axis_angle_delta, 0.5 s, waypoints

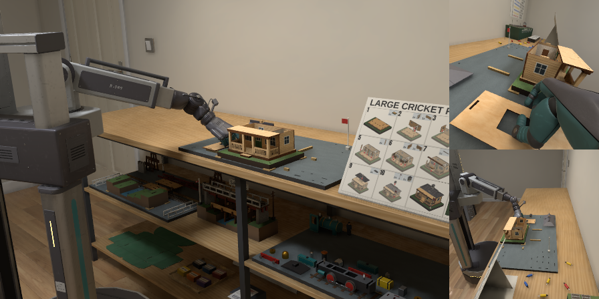R 490 -450 20, 40 -18 -90, -39 -92 1, 7, tips 18 29 104, 18 66 105, 6 36 87, -9 31 78, -19 32 70. Base. Camera -1271 -1240 550, 87 41 -27, 41 -91 -5

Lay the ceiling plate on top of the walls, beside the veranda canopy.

gripper: 0.0; thumb: 0.0 0.5 0.0; index: 0.1 -0.7 -0.1; middle: 0.0 0.0 0.0; ring: 0.0 0.0 0.0; little: 0.0 0.0 0.0
base: 0.0 0.0 0.0
